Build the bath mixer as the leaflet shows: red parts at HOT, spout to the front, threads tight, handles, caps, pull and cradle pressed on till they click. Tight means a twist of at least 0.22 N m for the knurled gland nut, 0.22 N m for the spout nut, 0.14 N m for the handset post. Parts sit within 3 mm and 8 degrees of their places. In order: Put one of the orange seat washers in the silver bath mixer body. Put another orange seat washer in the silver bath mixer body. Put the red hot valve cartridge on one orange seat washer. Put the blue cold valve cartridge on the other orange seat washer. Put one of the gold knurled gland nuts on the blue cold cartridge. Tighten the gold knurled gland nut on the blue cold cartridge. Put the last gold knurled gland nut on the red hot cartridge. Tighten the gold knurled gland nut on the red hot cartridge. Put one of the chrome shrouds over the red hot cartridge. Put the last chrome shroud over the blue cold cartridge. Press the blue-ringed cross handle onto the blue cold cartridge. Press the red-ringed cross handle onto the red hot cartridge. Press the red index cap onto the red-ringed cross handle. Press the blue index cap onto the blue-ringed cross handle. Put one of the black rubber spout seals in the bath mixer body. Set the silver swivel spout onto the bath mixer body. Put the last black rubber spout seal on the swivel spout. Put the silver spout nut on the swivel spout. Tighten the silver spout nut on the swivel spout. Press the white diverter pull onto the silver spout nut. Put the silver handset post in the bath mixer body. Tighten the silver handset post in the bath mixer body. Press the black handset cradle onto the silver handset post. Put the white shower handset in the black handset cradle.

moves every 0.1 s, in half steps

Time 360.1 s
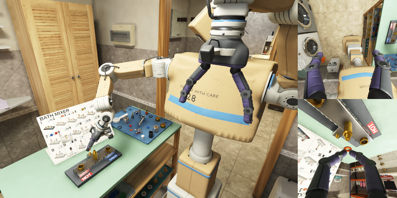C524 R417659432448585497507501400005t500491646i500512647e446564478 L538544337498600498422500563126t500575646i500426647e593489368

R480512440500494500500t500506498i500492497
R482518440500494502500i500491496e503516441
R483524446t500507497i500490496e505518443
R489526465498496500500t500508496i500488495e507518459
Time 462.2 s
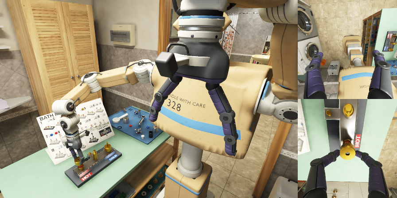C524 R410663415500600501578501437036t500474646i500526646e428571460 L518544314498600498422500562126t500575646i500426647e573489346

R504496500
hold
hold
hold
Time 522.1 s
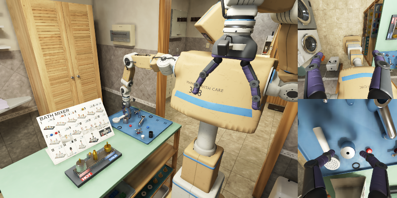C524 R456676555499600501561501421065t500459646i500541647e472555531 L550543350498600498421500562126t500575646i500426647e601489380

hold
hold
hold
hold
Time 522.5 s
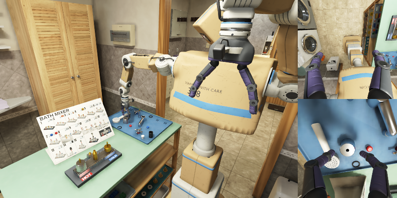C524 R454676553500600502561501421065t500459646i500541647e472555531 L547545347499600499421500562126t500575646i500426647e602489380

hold
hold
hold
R500512500
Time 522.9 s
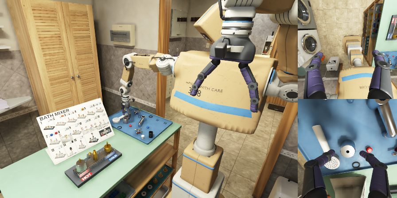C524 R454676554500600502561501421065t500459646i500541647e472555531 L548544348498600498421500562126t500575646i500426647e601489380

R502528502t500505500i500495500 L506496501
R504536500500498500500t500504500i500494500 L506496503
R504532498t500504500i500496500
R506520497t500505499i500493499
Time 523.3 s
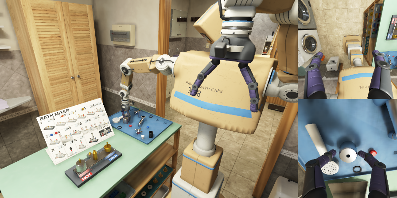C524 R454683554500600502562501421057t500463646i500536647e468565525 L548544348498600498421500562126t500575646i500426647e602489380

Rt500501500i500499500
Ri500501500
Rt500505501i500501501
Rt500501500i500497500
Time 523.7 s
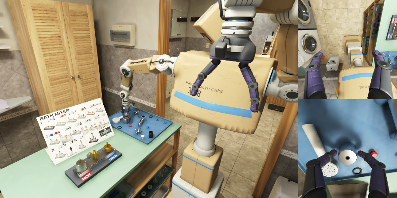C524 R454684554500600502562501421053t500465646i500535647e468567524 L548544348498600498421500562126t500575646i500426647e602489380

Rt500505499i500490498e502500504
R502496500t500501500i500495500
Rt500503500i500497500
Rt500509498i500490498
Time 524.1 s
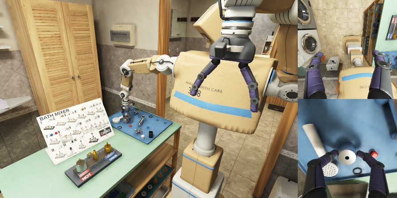C524 R454684554500600502562501421049t500467646i500532647e469566525 L548544348498600498421500562126t500575646i500426647e602489380

Rt500514497i500482496
Rt500514497i500480495
Rt500514497i500479495
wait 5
R504496500
hold
hold
R502478500
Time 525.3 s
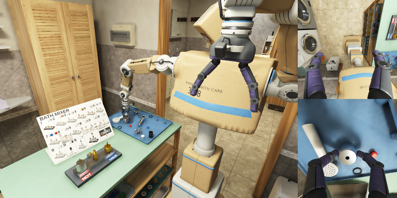C524 R454684554500600502562501421046t500469646i500531646e469566525 L548544348498600498421500562126t500575646i500426647e602489380

R499460494
R496448466498502500500
R495444436498506500500e520424530 Le494502503
R494448410500508498500
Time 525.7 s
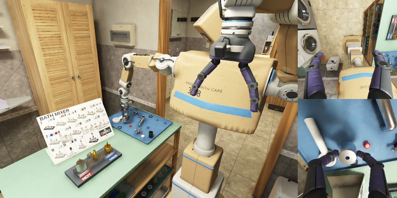C524 R453675547499600501560501420046t500469646i500531647e472552531 L548544348498600498421500562126t500575646i500426647e602489380

R488452401502508498500
R484458395500508500500
R484460395498508500500
R486462395498508498500
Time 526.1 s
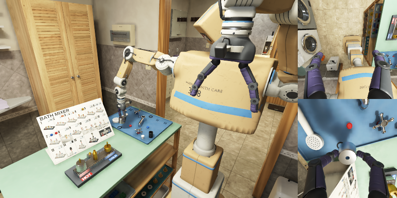C524 R450666525499600501555502417046t500469646i500531647e474545533 L548544348498600498421500562126t500575646i500426647e601489380

R488462393500508498500
R490464394500508500500
R487464391500510500500
R488468393500510498500
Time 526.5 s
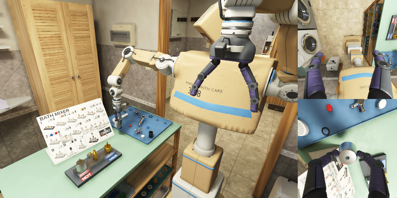C524 R447659503500600501550501413046t500469646i500531647e471547530 L548544348498600498421500562126t500575646i500426647e602489380

R485472391500508498500
R485474391500508500500
R484474393500510500500
R486474393500510500500
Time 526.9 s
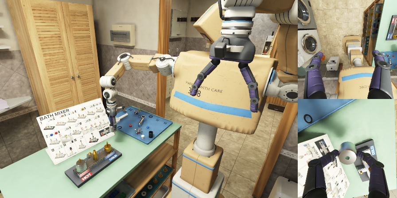C524 R443654479500600501543501410046t500469646i500531647e464556520 L548544348498600498421500562126t500575646i500426647e602489380

R488474395500508500500e463536422
R488474395500508500500e464526412
R488478401500508502500e470512415
R494498430500506502500e480512432
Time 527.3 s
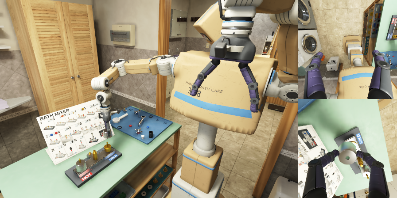C524 R440649457501600501538501407046t500469646i500531647e457562503 L548544348498600498421500562126t500575646i500426647e602489380

R498516462e489510455
R502524486
R504518498
R504508502
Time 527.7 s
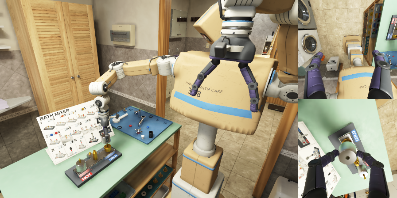C524 R439654452500600501537501407046t500469646i500531647e456564498 L548544348498600498421500562126t500575646i500426647e602489380

hold
hold
hold
hold
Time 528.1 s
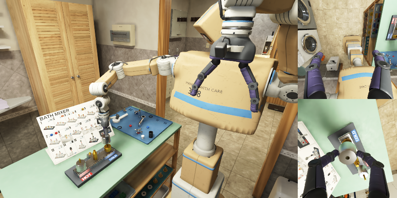C524 R439654452500600501537501407046t500469646i500531647e456564498 L548544348498600498421500562126t500575646i500426647e602489380

hold
hold
hold
R504496502
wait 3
R506508503
R511520505
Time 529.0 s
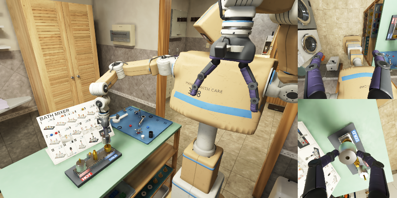C524 R439655452500600501537501407046t500469646i500531647e456564498 L548544348498600498421500562126t500575646i500426647e602489380

R511532505
R506536501
R504530502
R502516502
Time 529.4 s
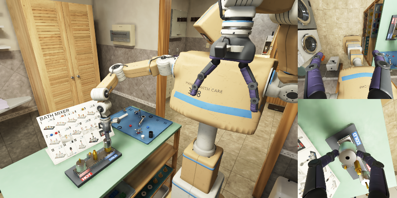C524 R440663453500600501537501407046t500469646i500531647e456567497 L548544348498600498421500562126t500575646i500426647e602489380

R504506502
hold
hold
hold
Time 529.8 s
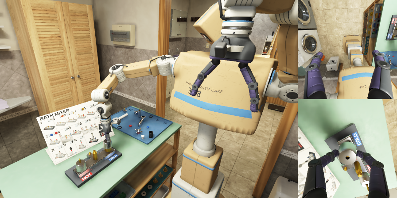C524 R440664453500600501537501407046t500469646i500531647e456568497 L548544348498600498421500562126t500575646i500426647e602489380

hold
R502496500
R502498500
R502502498
R502506500
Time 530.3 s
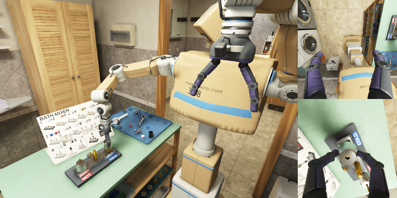C524 R440665452500600501537501407046t500469646i500531647e456568496 L548544348498600498421500562126t500575646i500426647e602489380

R504506500
R504506502
R504506502
R504508502
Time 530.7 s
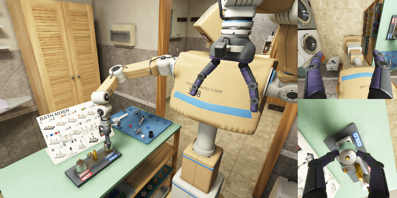C524 R440667453500600501537501407046t500469646i500531647e456569496 L548544348498600498421500562126t500575646i500426647e602489380

R504508500
R504506500
R504506500
R504508500
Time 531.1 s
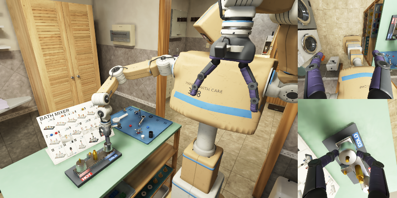C524 R440670453500600501537501407046t500469646i500531647e457571495 L548544348498600498421500562126t500575646i500426647e602489380

R504508500
R504508500
R504508500
R504508500
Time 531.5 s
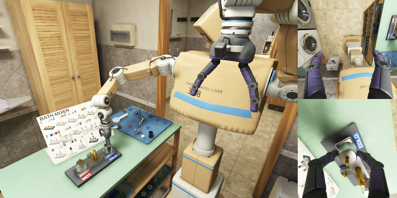C524 R440672452500600501537501407046t500469646i500531647e457572494 L548544348498600498421500562126t500575646i500426647e602489380

R504504500
hold
R504496502
hold
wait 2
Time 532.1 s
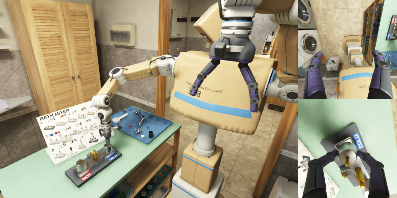C524 R440672452500600501537501407046t500469646i500531647e457572494 L548544348498600498421500562126t500575646i500426647e602489380

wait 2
Rt500508498i500489497
Rt500501500i500499500
Rt500498500i500502500
Rt500496500i500504500
Rt500493500i500507500
hold
Ri500504500
